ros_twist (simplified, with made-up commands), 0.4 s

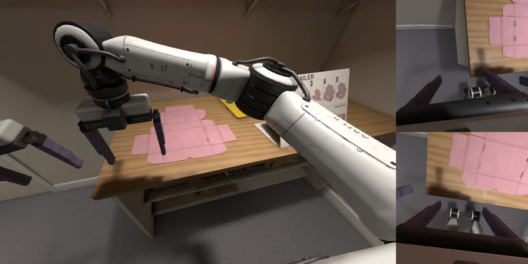R 432 83 969, 0 0 -100, 0 -100 0, 128. L 458 325 935, 16 -15 -98, 5 -99 16, 128. Base. Head -14 40. Camera 152 -21 1258, 74 -19 -65, -25 -97 0

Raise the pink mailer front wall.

right_twist: {linear: {x: 0.000, y: 0.000, z: 0.000}, angular: {x: 0.00, y: 0.00, z: 0.00}}
right_gripper: {position: 0.128}
left_twist: {linear: {x: 0.035, y: -0.054, z: 0.026}, angular: {x: 0.16, y: -0.11, z: -0.09}}
left_gripper: {position: 0.128}
cmd_vel: {linear: {x: 0.000, y: 0.000}, angular: {z: 0.000}}
head: {pan: 0.00, tilt: 0.00}
